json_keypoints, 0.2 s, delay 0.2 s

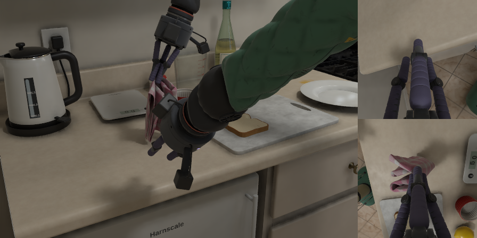R 772 -290 174, 32 30 -90, 92 -33 22, 5. L 676 -67 105, 57 -48 -67, -64 -77 0, 32. Camera 446 543 443, 28 -88 -39, -95 -30 -2
{"right": {"points": [733.5, -325.9, 282.2, 760.3, -286.2, 171.5, 783.0, -294.2, 176.9]}, "left": {"points": [607.4, -9.5, 185.6, 659.3, -86.4, 105.2, 692.6, -46.6, 105.4]}}

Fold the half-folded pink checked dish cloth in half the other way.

{"right": {"points": [733.6, -325.9, 282.3, 761.5, -286.6, 171.8, 781.7, -293.8, 176.6]}, "left": {"points": [607.3, -9.5, 185.7, 659.2, -86.5, 105.3, 692.5, -46.7, 105.5]}}
